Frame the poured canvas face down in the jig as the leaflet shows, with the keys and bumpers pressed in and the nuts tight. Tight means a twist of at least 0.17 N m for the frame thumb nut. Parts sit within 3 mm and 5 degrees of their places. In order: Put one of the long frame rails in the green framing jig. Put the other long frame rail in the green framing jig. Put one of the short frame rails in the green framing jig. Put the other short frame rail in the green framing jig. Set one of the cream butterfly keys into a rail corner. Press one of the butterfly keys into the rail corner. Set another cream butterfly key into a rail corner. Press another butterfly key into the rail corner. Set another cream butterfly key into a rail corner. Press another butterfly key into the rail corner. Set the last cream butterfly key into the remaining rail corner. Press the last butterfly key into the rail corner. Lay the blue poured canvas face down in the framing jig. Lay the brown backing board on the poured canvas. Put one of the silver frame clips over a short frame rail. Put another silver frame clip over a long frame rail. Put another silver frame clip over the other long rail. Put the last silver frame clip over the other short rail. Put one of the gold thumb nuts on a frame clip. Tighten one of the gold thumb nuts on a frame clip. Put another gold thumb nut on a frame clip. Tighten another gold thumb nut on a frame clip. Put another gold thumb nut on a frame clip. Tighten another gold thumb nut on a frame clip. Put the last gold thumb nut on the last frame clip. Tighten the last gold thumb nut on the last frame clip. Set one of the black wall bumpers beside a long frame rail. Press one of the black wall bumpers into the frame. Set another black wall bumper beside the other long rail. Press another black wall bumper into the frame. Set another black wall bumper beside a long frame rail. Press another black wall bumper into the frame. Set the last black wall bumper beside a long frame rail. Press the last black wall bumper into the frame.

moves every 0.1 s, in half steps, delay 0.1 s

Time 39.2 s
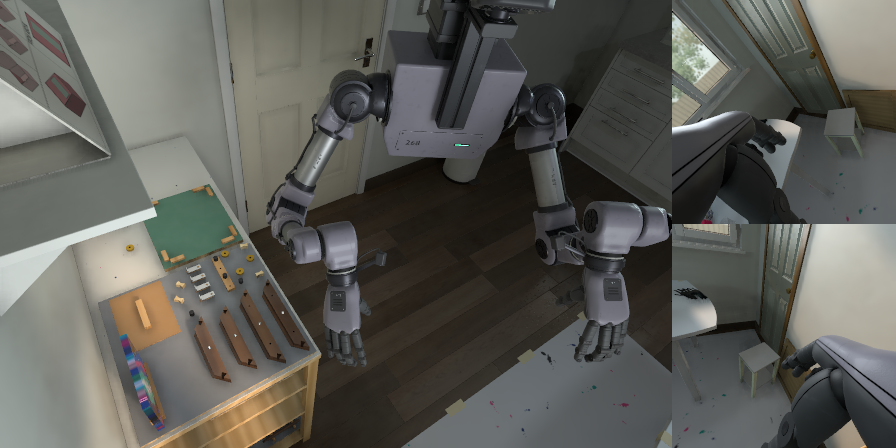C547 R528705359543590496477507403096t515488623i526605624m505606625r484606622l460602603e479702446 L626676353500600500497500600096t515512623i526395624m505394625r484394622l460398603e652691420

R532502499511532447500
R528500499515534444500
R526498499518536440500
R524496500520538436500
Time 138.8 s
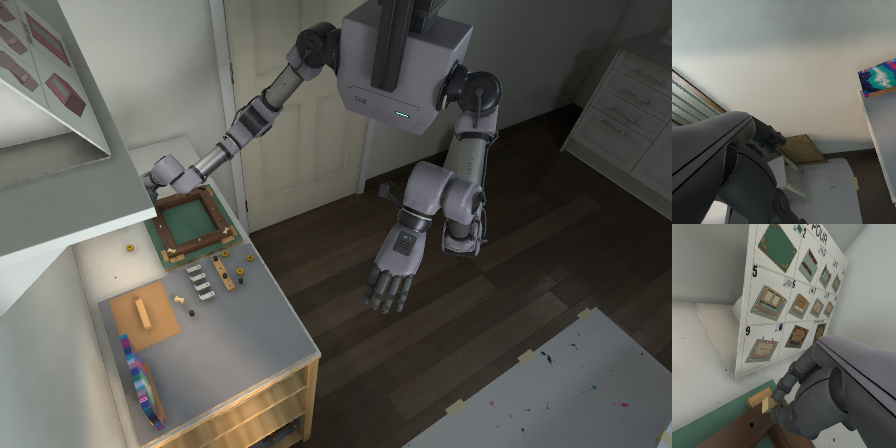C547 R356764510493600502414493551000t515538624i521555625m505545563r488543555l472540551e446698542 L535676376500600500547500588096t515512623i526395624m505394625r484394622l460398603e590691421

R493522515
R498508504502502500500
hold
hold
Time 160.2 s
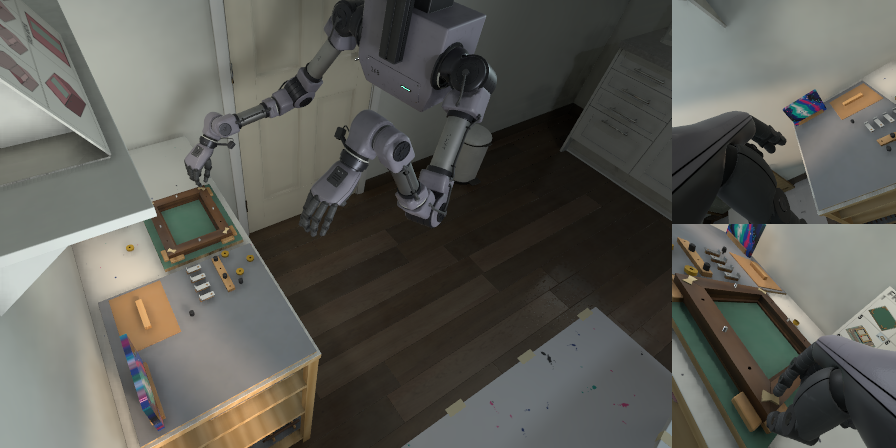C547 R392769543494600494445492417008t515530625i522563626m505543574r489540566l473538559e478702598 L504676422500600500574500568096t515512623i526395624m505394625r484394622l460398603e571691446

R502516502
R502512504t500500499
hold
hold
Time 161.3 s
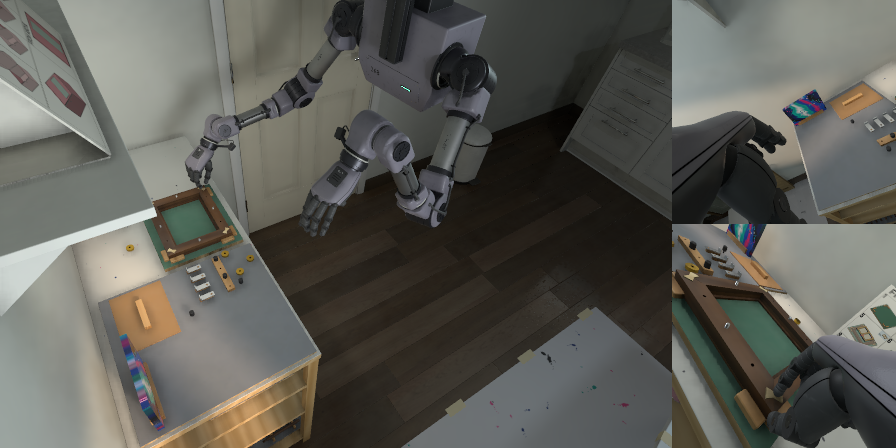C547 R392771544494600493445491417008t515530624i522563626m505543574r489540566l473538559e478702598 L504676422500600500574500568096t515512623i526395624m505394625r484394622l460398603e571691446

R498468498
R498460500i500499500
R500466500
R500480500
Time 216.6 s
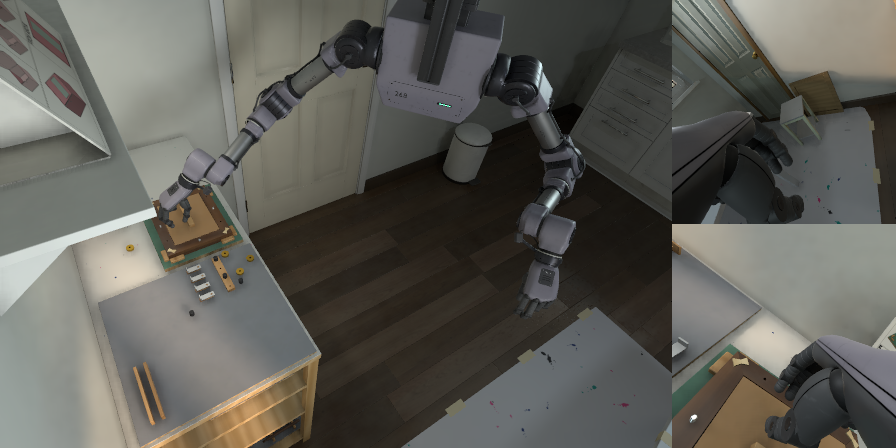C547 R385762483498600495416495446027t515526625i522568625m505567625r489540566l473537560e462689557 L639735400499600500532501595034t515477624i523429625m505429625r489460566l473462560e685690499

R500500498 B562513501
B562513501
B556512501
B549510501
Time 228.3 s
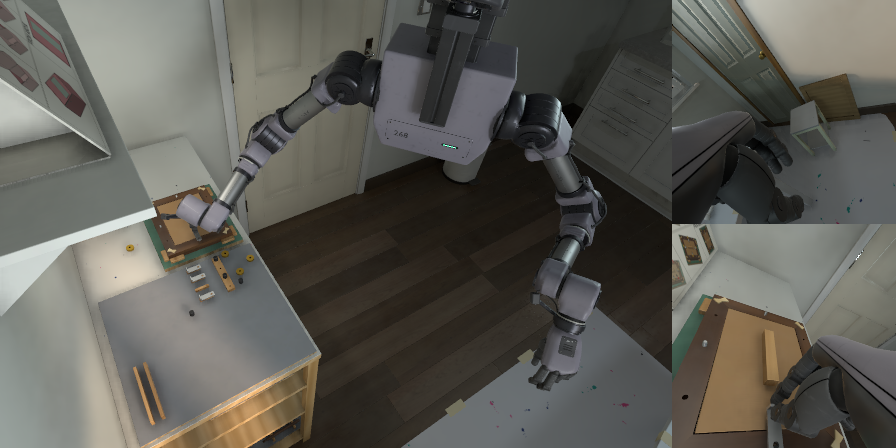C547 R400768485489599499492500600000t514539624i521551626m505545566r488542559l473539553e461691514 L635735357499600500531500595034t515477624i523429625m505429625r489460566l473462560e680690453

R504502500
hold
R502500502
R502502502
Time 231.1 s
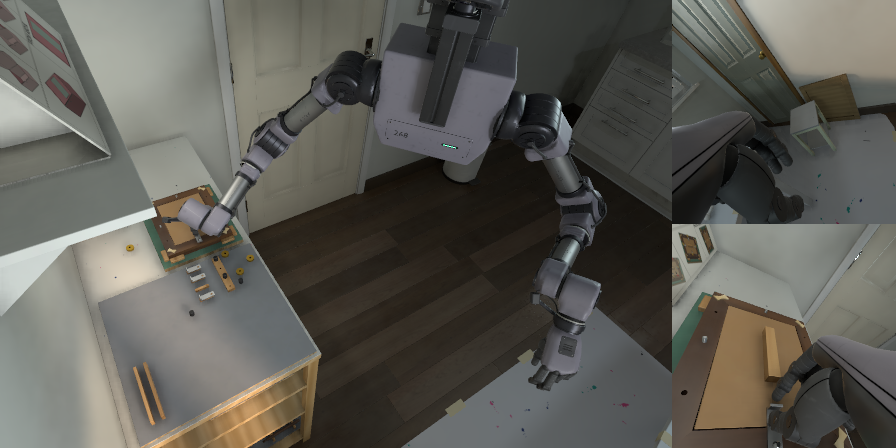C547 R400770485488599501492498600004t514532624i521557626m505545566r488542559l473539553e463693512 L635735357499600500531500595034t515477624i523429625m505429625r489460566l473462560e680690453

R503464488500490500500t500502501i500502500m500499503r500499503l500499502
R507456471502476498500t500503500i500503500m500499505r500499505l500499504
R515464448502460496500m500499506r500499505l500499505
R521476430502448496500m500499505
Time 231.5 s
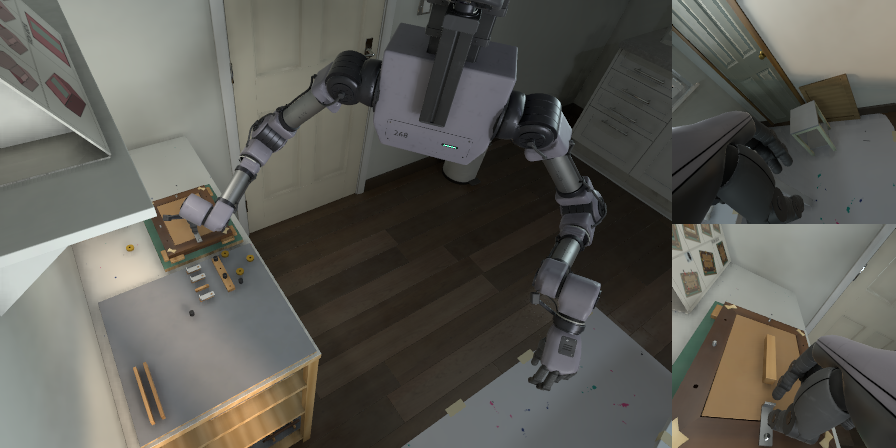C547 R401763481489599500480498598004t515533625i521559626m505544570r489541563l473538556e461691516 L635735357499600500531500595034t515477624i523429625m505429625r489460566l473462560e680690453

R526490423504442498500t500501500m500500503r500499502l500500502
R526498421504440498500m500500502l500500501
R524502419504438498500
R522500419504438498500
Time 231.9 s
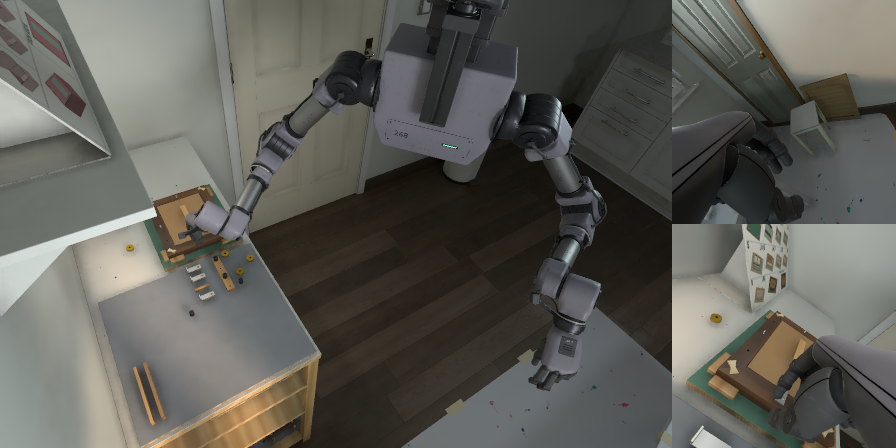C547 R407760464492600498440497580003t515534625i522560626m505543574r489540565l473538559e468697513 L635735357499600500531500595034t515477624i523429625m505429625r489460566l473462560e680690453

R522500419504438500500
R520500420504440500500
R522502419504438500500
R522504421502440500500
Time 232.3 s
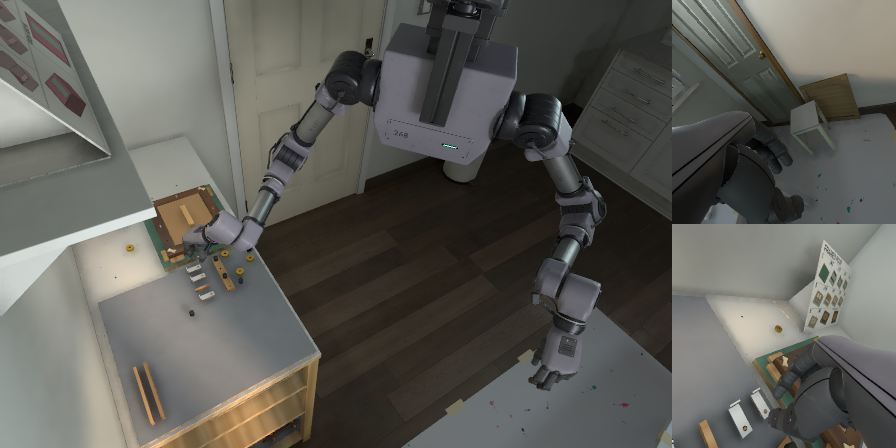C547 R411760447494600499411495545003t515534625i522560626m505543574r489540566l473538559e477703507 L635735357499600500531500595034t515477624i523429625m505429625r489460566l473462560e680690453

R522516423502440502500
R521530428502444502500
R518536444502456500500
R512534463500470500500
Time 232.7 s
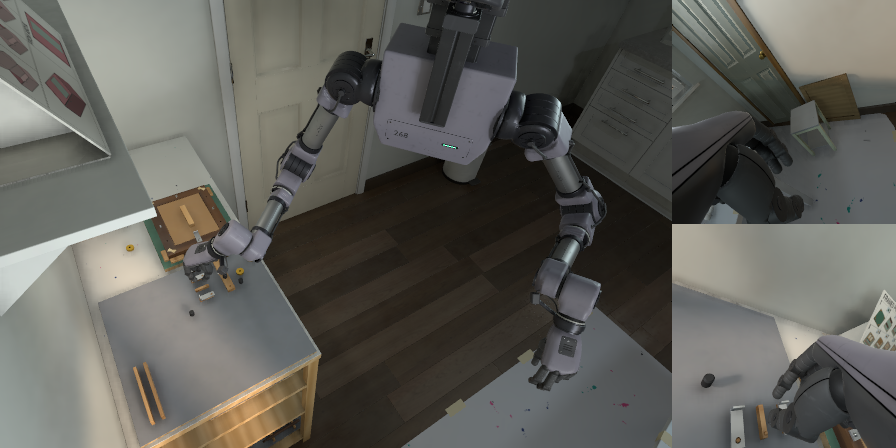C547 R416764431494600500400494504003t515534625i522560626m505543574r489540566l473538559e483707502 L635735357499600500531500595034t515477624i523429625m505429625r489460566l473462560e680690453

R504522481500484500500
hold
hold
hold
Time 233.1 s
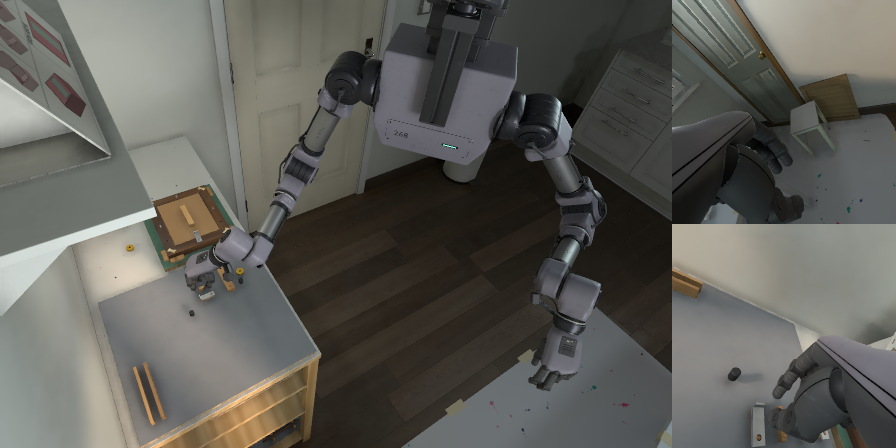C547 R417768427494600500400494494003t515534625i522560626m505543574r489540566l473538559e486708499 L635735357499600500531500595034t515477624i523429625m505429625r489460566l473462560e680690453

R498506498
R495512492
R493520491498502500500
R493526491
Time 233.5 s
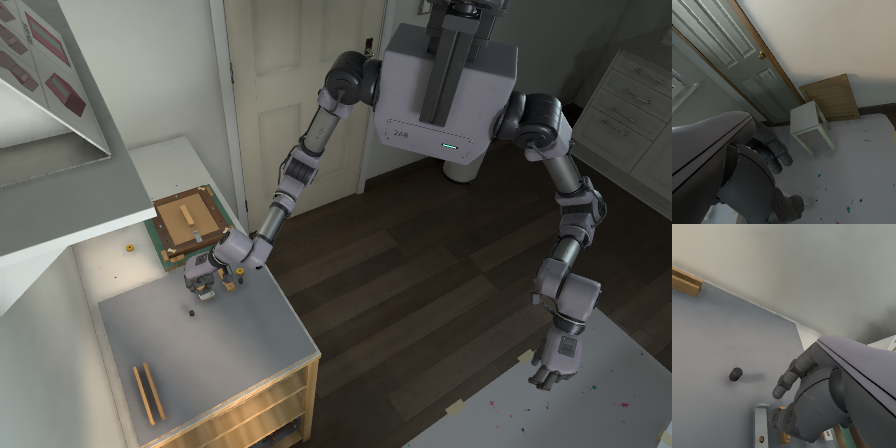C547 R416770426494600500400494494003t515534625i522560626m505543574r489540566l473538559e486708498 L635735357499600500531500595034t515477624i523429625m505429625r489460566l473462560e680690453

R495528494
R498524496
R498518498
R498510500
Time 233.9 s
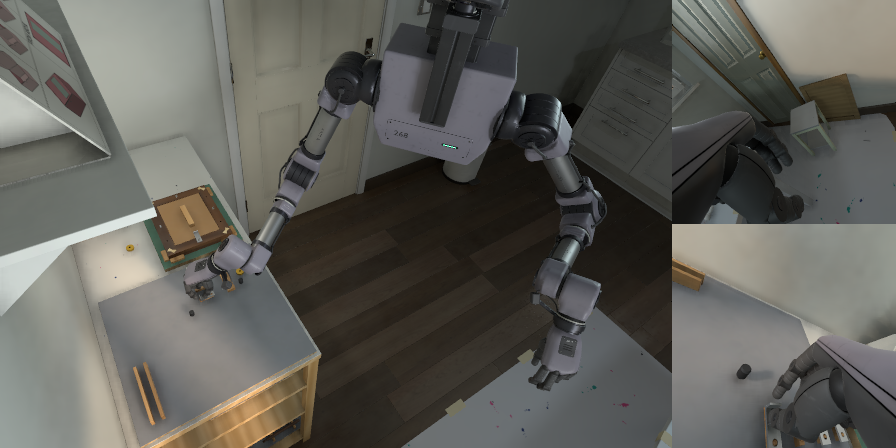C547 R415775425494600499400494495003t515534625i522560626m505543574r489540566l473538559e486709494 L635735357499600500531500595034t515477624i523429625m505429625r489460566l473462560e680690453

R500504500
hold
Rt500503500i500497500
Rt500506500i499494500
Ri499493500
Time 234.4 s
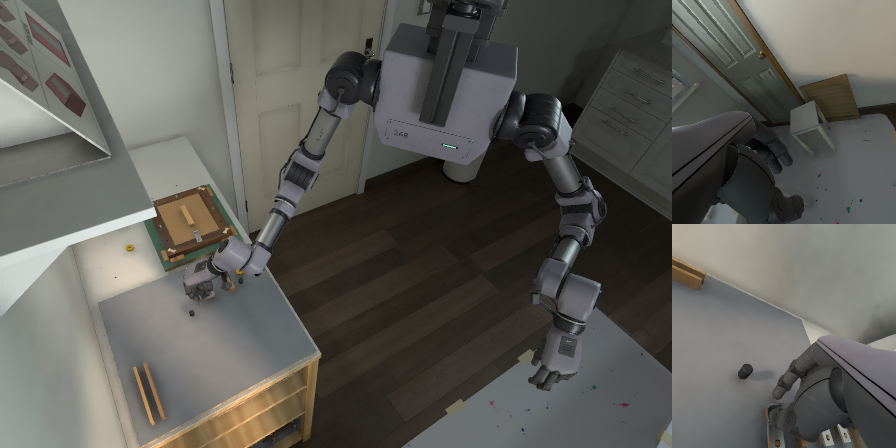C547 R415776425494600499400494495001t515535625i521558626m505543574r489540566l473538559e486709493 L635735357499600500531500595034t515477624i523429625m505429625r489460566l473462560e680690453

Rt500507499i499493499
Rt501504499
Rt501507498i499492497m500500499r500500499l500500499
Rt501511496i499488495m500500497r500500497l500500497
R500500502t502513496i499487495
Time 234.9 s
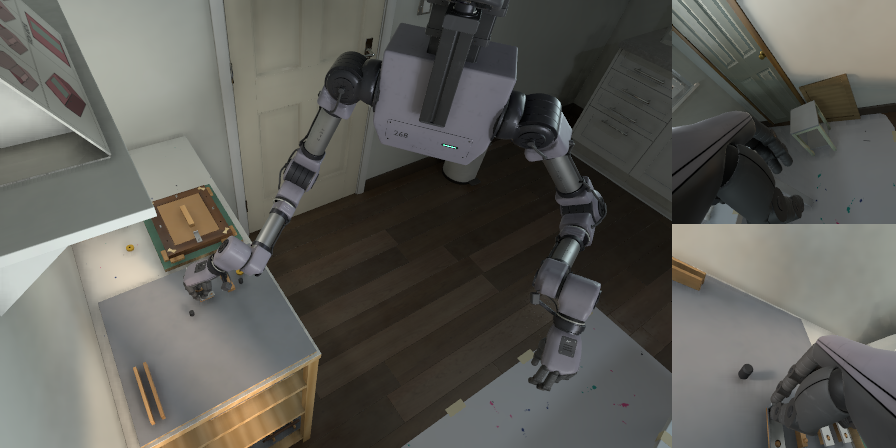C547 R415776425494600499400494495000t515539625i521552626m505543574r489540565l473538558e486709493 L635735357499600500531500595034t515477624i523429625m505429625r489460566l473462560e680690453

R500494502t502512496m500500497r500500497l500500498
R500480502m500500497r500500497l500500498
R500466500m500500497l500500498
R500454500t502508497i499492496m500500497r500500497l500500498
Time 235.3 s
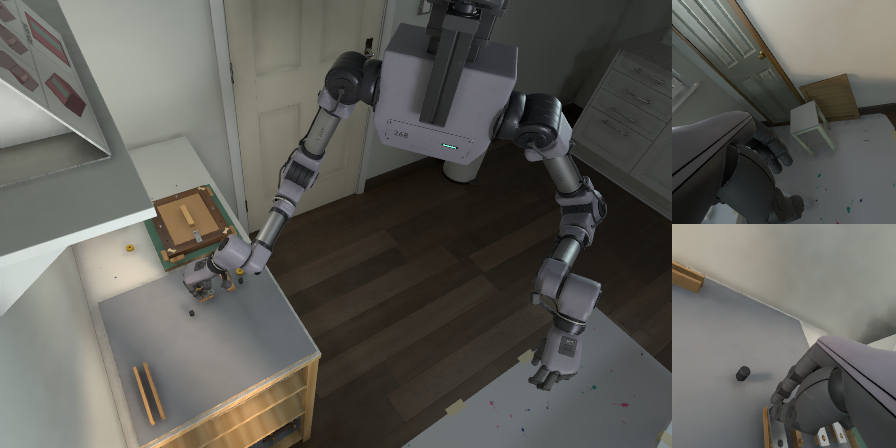C547 R415773425494600499400494495000t514540624i521551626m505544569r489540561l473538555e486709494 L635735357499600500531500595034t515477624i523429625m505429625r489460566l473462560e680690453

R500448498t502505499i499495498m500500497r500501498l500501498
R500458498t503506498
R500470500t502505499m500501499r500502499l500501499
R500486500r500501500
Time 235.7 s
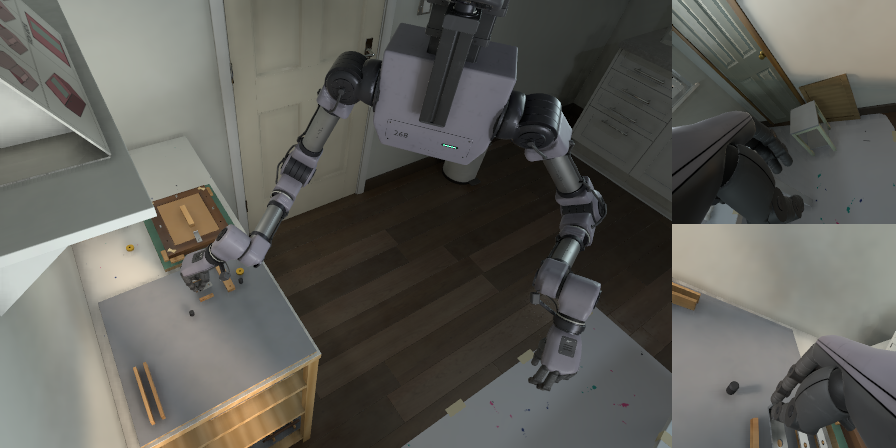C547 R415763425494600499400494495000t514540624i521552626m505544566r488541558l473539553e484708497 L635735357499600500531500595034t515477624i523429625m505429625r489460566l473462560e680690453

R500496500l500500501
Rm500500501r500500501
hold
B499499500
B495495497
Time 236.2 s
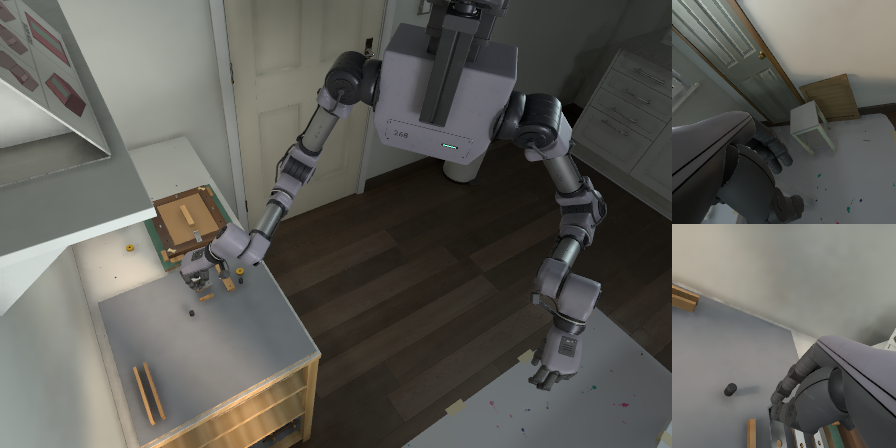C547 R415762425494600499400494495000t514540625i521552626m505544567r488542559l473539554e483708498 L635735357499600500531500595034t515477624i523429625m505429625r489460566l473462560e680690453

B487487492
B477477487
B469468482
B462461478
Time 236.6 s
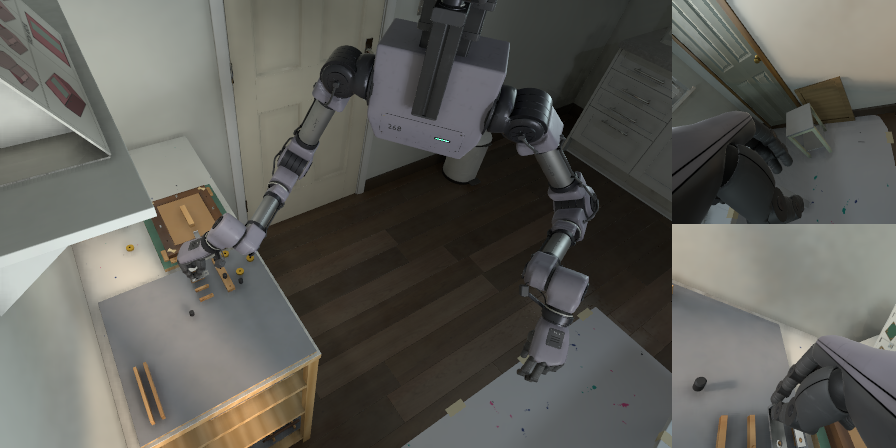C547 R411762434494600499400494497000t514540625i521552626m505544567r488542559l473539554e481708506 L630734361499600500533500594034t515477624i523429625m505429625r489460566l473462560e676690457

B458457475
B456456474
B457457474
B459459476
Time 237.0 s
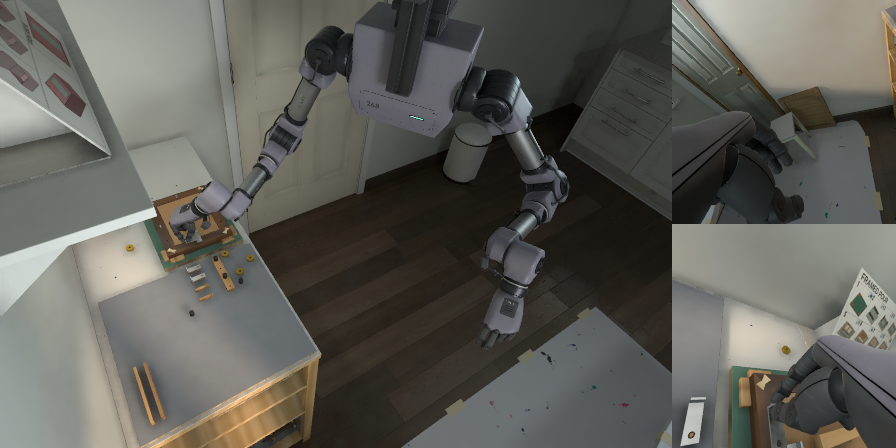C547 R396762469494600500400494504000t514540625i521552626m505544567r488542559l473539554e471708535 L609735380499600500540500592034t515477624i523429625m505429625r489460566l473462560e662690472

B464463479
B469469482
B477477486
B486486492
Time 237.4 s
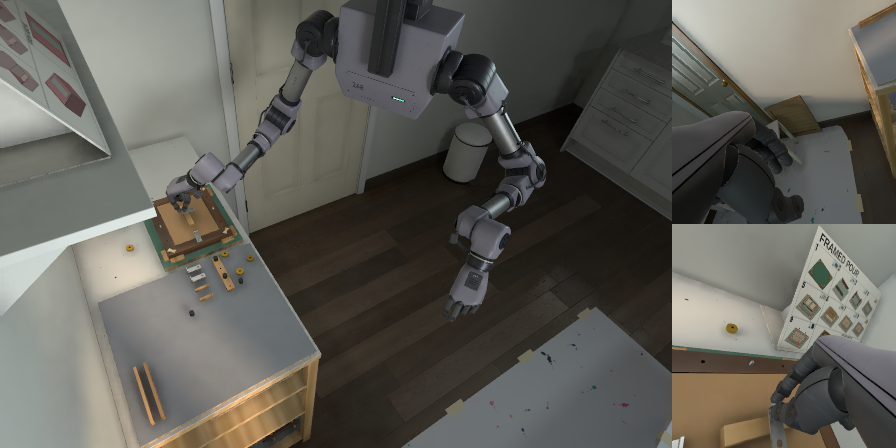C547 R384762504494600500401494511000t514540625i521552626m505544567r488542559l473539554e464708562 L590735400499600500546500589034t515477624i523429625m505429625r489460566l473462560e651690486

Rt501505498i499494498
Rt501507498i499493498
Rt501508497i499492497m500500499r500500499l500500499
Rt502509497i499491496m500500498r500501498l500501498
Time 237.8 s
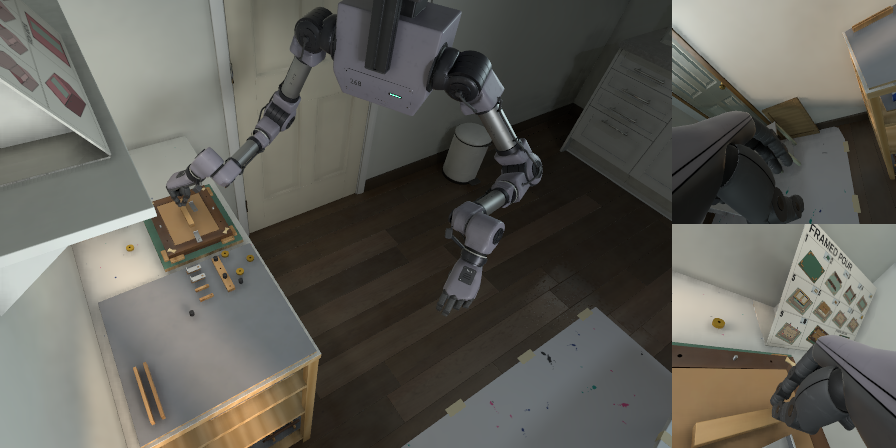C547 R384762507494600500401494512000t514541624i521550626m505544567r488542559l473539554e463708568 L588735402499600500547501588034t515477624i523429625m505429625r489460566l473462560e649690490

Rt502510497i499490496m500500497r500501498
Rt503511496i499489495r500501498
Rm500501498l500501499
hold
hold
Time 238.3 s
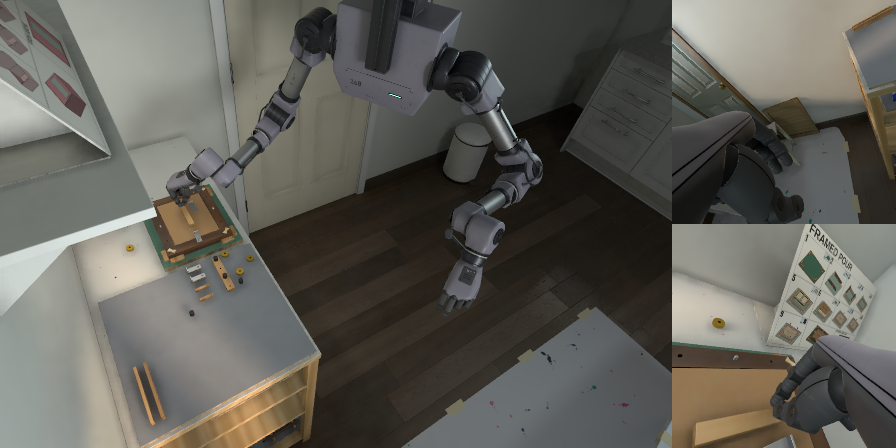C547 R383762508494600500401494512000t513542624i521549625m505545563r488543556l472540551e463708568 L588735403499600500547500588034t515477624i523429625m505429625r489460566l473462560e649690489

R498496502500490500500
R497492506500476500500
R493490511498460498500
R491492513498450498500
